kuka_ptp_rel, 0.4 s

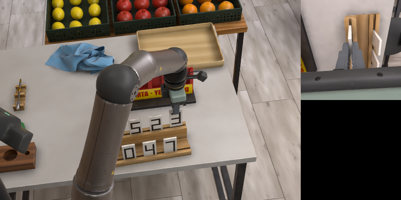R joints 49 22 13 106 -6 53 54, 420 -300 150, 0 0 -100, -100 -4 0, 5. Torso joints 469. Camera -630 -139 1356, 68 -5 -74, -13 -99 -6

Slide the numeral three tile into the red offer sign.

PTP_REL {A1 -6.33, A2 -0.76, A3 0.22, A4 -8.71, A5 -1.03, A6 8.52, A7 7.31}
GRIP(0.1)
